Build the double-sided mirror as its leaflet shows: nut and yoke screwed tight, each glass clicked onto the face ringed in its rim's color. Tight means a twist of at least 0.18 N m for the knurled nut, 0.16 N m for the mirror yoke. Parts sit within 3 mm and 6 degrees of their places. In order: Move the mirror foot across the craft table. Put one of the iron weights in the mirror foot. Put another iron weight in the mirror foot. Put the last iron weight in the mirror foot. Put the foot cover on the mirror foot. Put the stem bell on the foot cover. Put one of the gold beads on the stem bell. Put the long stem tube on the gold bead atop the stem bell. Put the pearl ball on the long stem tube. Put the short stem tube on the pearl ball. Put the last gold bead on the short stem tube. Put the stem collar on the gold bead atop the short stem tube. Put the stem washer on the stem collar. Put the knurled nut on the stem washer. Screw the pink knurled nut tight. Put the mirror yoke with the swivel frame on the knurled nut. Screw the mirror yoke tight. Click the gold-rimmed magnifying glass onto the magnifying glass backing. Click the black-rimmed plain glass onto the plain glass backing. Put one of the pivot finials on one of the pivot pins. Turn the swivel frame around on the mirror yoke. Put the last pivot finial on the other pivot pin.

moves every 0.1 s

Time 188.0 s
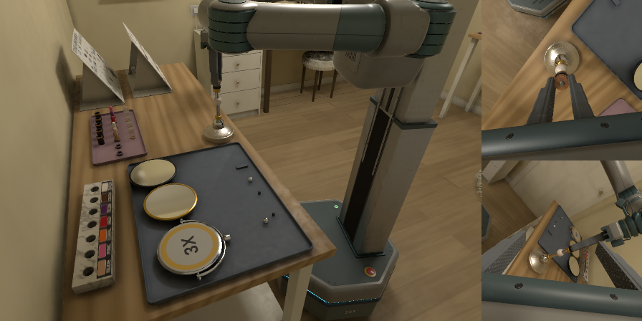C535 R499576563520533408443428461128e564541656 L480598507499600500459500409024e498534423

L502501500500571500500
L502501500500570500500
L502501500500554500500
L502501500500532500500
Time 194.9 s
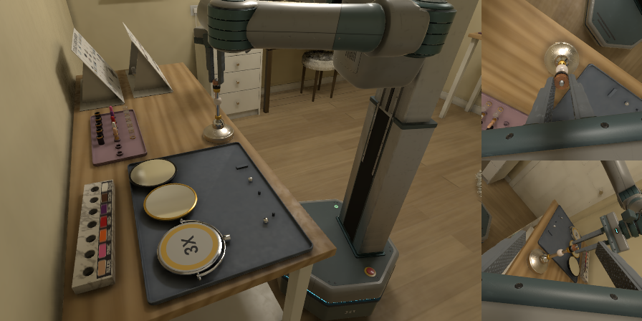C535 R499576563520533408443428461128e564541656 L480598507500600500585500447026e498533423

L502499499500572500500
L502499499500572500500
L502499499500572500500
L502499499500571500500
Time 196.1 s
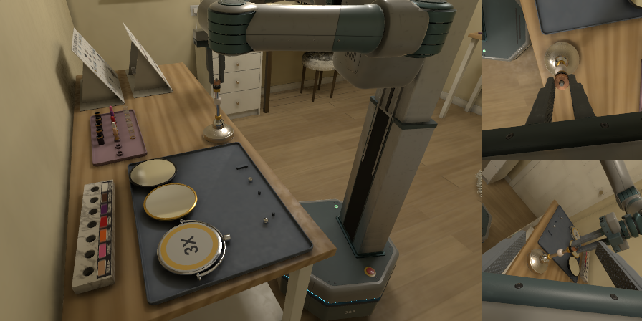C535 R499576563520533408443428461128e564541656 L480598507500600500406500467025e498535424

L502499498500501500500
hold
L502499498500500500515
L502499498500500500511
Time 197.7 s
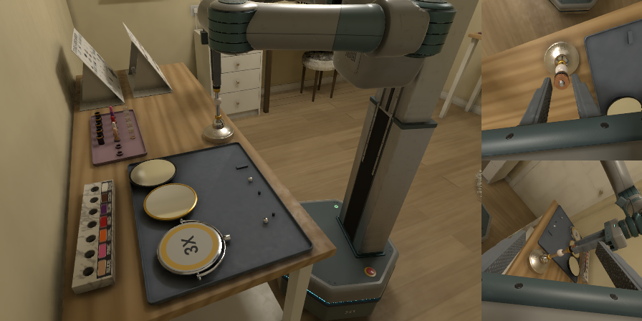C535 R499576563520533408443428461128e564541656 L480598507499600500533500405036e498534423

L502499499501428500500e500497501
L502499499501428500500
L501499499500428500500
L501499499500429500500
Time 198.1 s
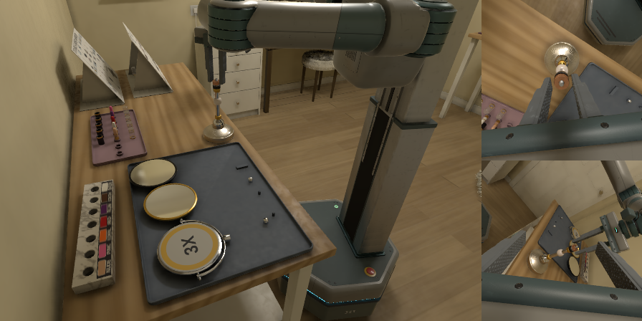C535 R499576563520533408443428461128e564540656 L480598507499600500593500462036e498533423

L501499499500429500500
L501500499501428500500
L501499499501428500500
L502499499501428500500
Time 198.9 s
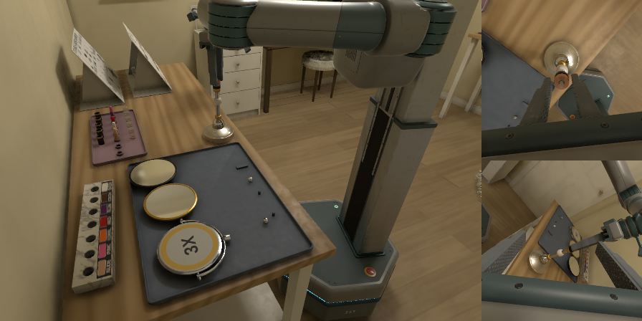C535 R499576563520533408443428461128e564540656 L480598507500600500526500597036e498532424

L501499499500428501500
L501499499500428501500e500495503
L501499499500429501500
L501498499501429500500
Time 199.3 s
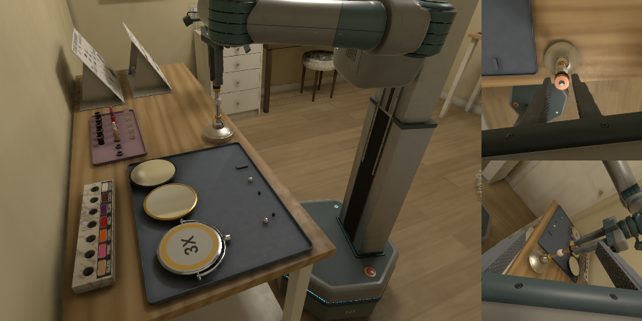C535 R499576563520533408443428461128e564541656 L480598507499600500445500583036e498530424

L501499499501428500500
L501499499501428500500
L502499499500443500500
L502499499500466500464
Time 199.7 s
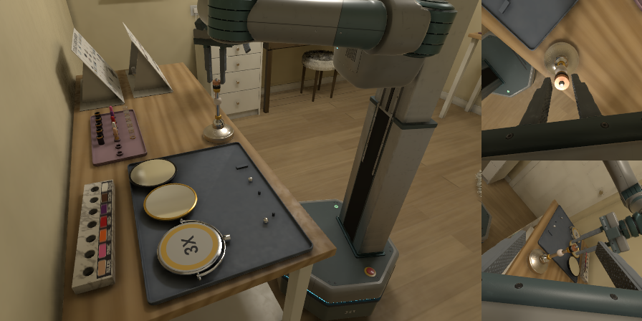C535 R499576563520533408443428461128e564541656 L480598507499600500402499522031e498529423

hold
hold
hold
hold
L501499500500515500500
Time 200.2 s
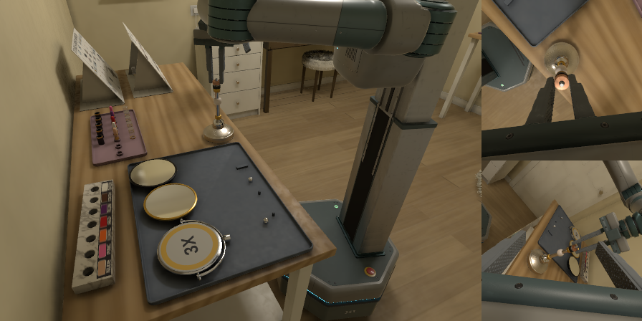C535 R499576563520533408443428461128e564541656 L480598507499600500401499515026e498529423

L501499500500538500500
L501499499500558500500
L501500499500568500500
L502500499500570500500
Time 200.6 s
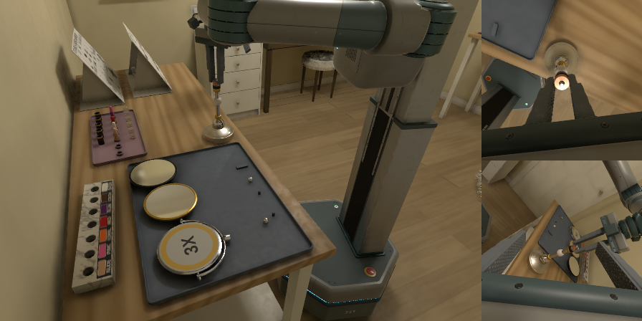C535 R499576563520533408443428461128e564541656 L480598507499600500424500565026e498530423

L502500499500571500500
L502499499499572500500
L502499499499572500500
L502499499499572500500
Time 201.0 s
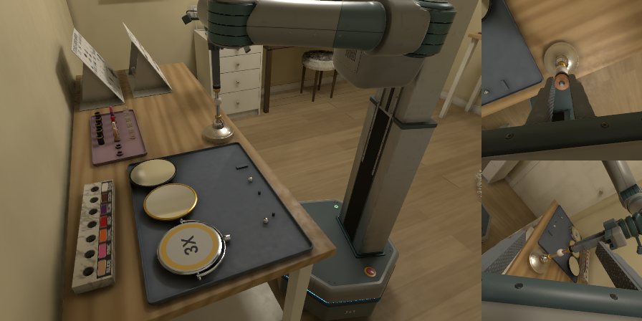C535 R499576563520533408443428461128e564541656 L480598507500600500498500600026e498531423

L502499499499572500500
L502500499499572500500
L502499499499572500500
L502499498499572500500
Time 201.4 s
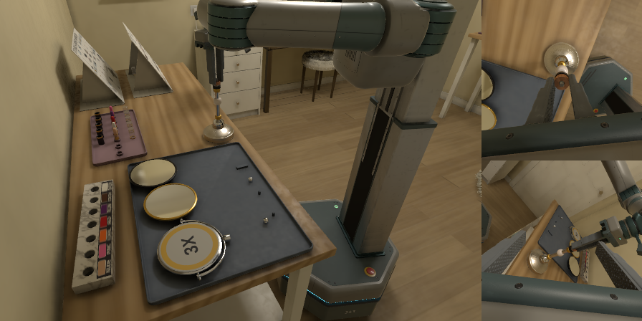C535 R499576563520533408443428461128e564540656 L480598507500600500574500568026e498532423

L501500498500572501500
L501500498500572501500
L501500499500572501500
L501500499499572501500
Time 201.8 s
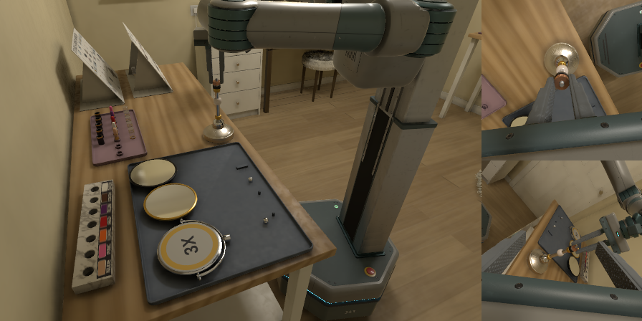C535 R499576563520533408443428461128e564540656 L480598507500600500599500489026e498533423

L501500499499572501500
L501500499500572501500
L501500499500571500500
L501500499500571500500
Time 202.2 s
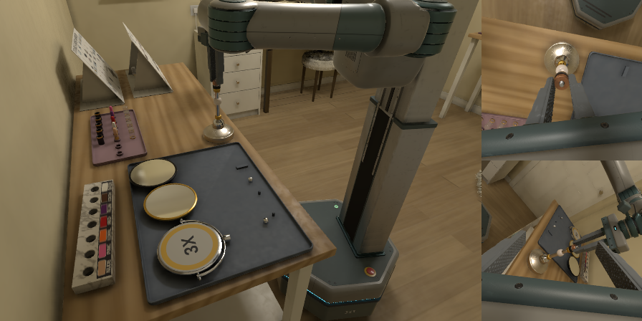C535 R499576563520533408443428461128e564541656 L480598507500600500558500418026e498534424

L501500499500572500500
L501500499500572500500
L501500499500572500500
L501499499500572500500
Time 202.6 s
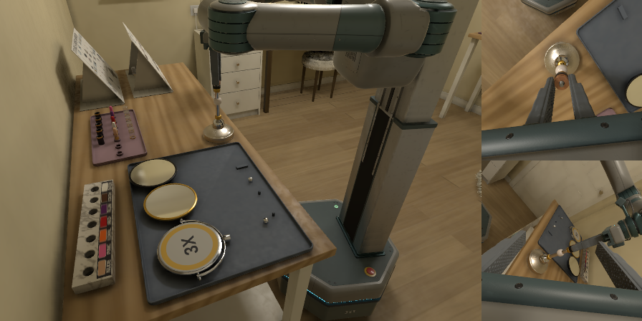C535 R499576563520533408443428461128e564541656 L480598507500600500477500403026e498535423

L501499499500572500500
L501499499500572500500
L501499499500563500500
L501499499500541501500
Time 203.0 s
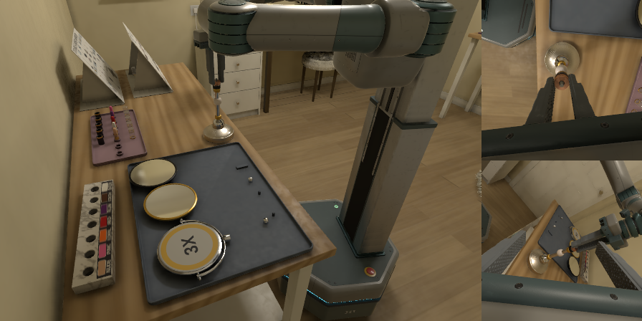C535 R499576563520533408443428461128e564541656 L480598507500600500413500451026e498535423

L501499499500520501500
hold
hold
hold
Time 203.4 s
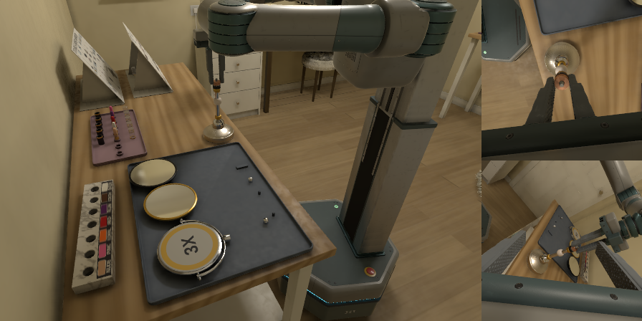C535 R499576563520533408443428461128e564541656 L480598507500600500405500467026e498535423

L501499499500500500514
L501499499500500500510
L501499499500498501500
L501499499500481501500
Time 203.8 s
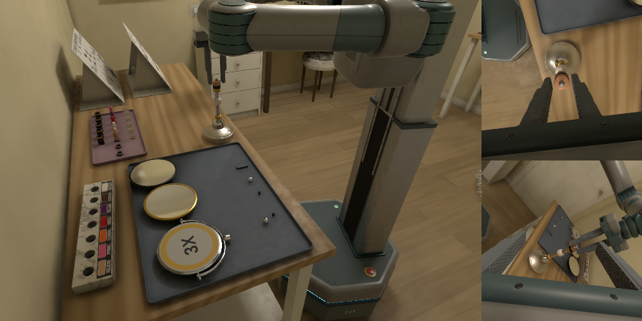C535 R499576563520533408443428461128e564540656 L480598507500600500406500467036e498535423

L501499499500458501500
L501499499500439500500
L501499499500431500500
L501499499501428500500
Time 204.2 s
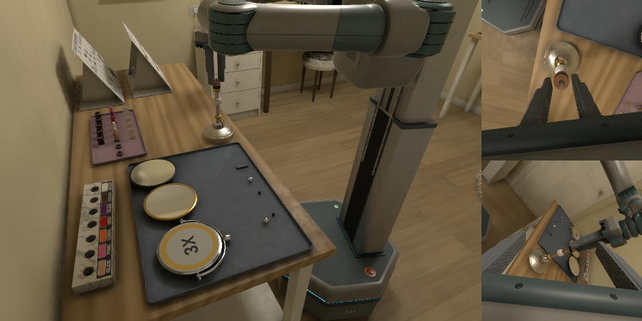C535 R499576563520533408443428461128e564541656 L480598507500600500440500420036e498535424

L501499499501428500500
L501499499501428500500
L501499499500428500500
L501499499500428500500
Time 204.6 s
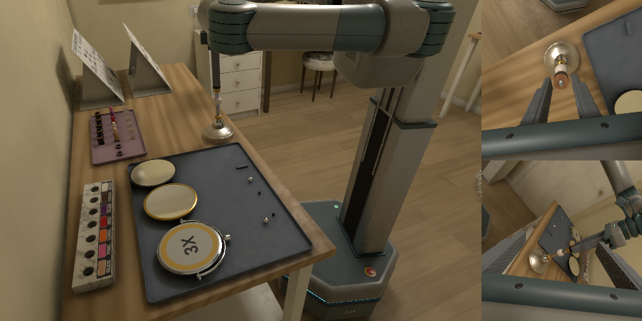C535 R499576563520533408443428461128e564541656 L480598507500600500521500402036e498535423

L502499500500428500500e500495503
L502499499501428500500
L502499499501428500500
L501499499501428500500
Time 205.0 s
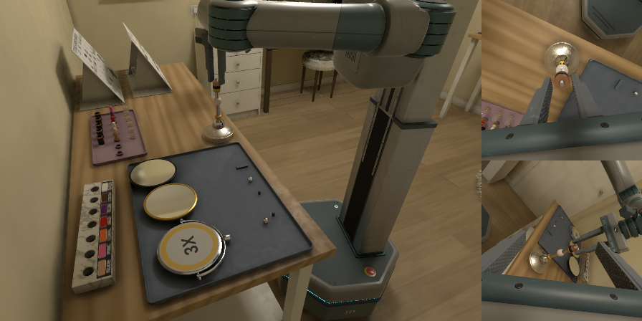C535 R499576563520533408443428461128e564541656 L480598507500600500587500451036e498533423

L501499499500428500500
L501499499500428500500
L501499499500428500500
L501499499501428500500
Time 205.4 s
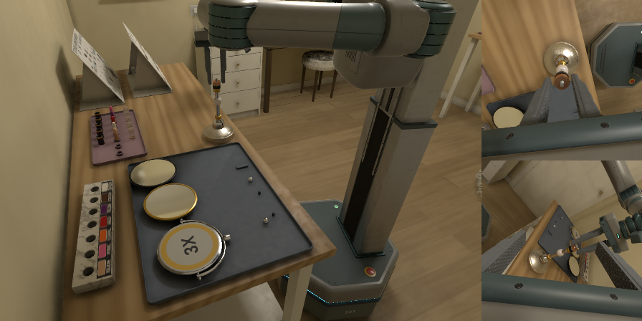C535 R499576563520533408443428461128e564541656 L480598507500600500594500533036e498532424

L501499499501428501500
L501499499500429501500
L502499499500429500500
L502499500500428500500
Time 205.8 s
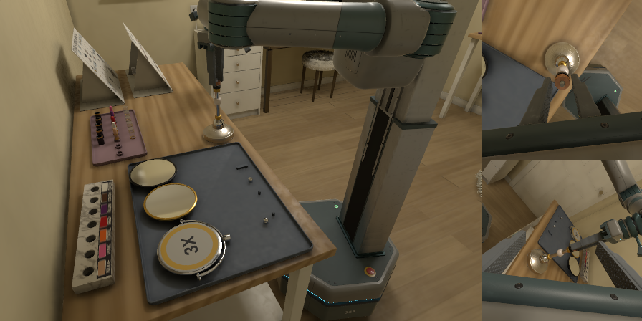C535 R499576563520533408443428461128e564541656 L480598507500600500538500593036e498532423

L501499499500428500500
L501499499500428500500
L501499499500428500500
L502499499500428500500
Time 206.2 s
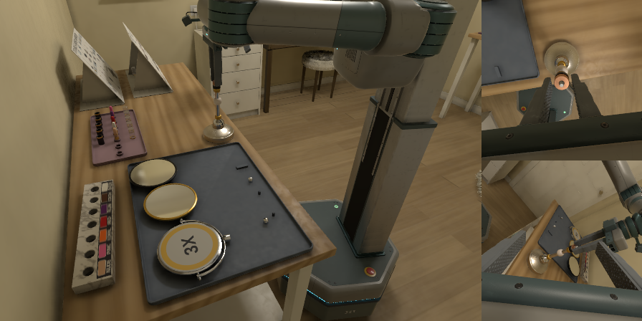C535 R499576563520533408443428461128e564541656 L480598507500600500455500589036e498531424

L502499499500428500500
L502499499500428500500
L501499499500441500500
L501499499500463500500
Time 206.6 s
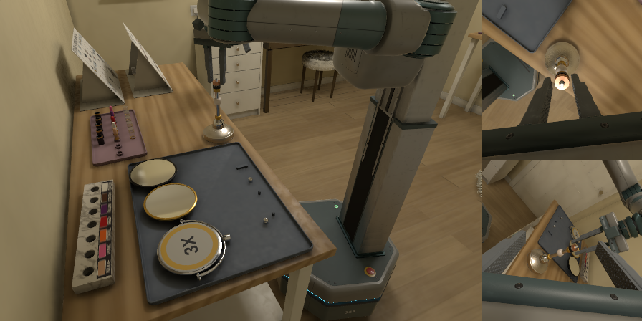C535 R499576563520533408443428461128e564541656 L480598507500600500404500528036e498529424

L501499499500484501464
hold
hold
hold
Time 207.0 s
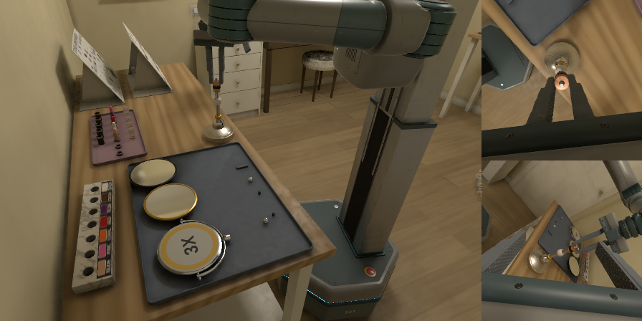C535 R499576563520533408443428461128e564541656 L480598507500600500401500514024e498529424

L501499499501513500500
L501499499500536500500
L501499499500556500500
L501499499500567500500
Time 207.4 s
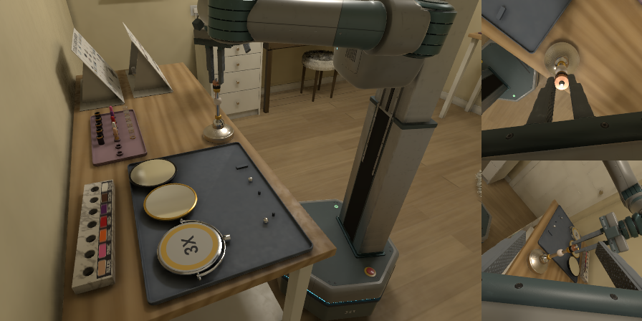C535 R499576563520533408443428461128e564541656 L480598507500600500411500545024e498530423

L501499499500571500500
L501499499500572500500
L501499499500572500500
L501499499500572500500
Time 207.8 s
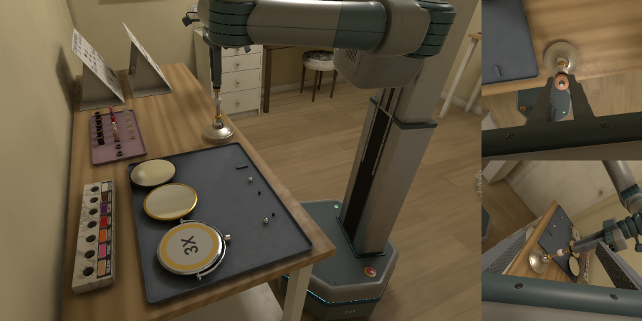C535 R499576563520533408443428461128e564541656 L480598507500600500474500597024e498531423

L501499499500572500500
L501499499500572500500
L501499499500572500500
L501499499500572500500
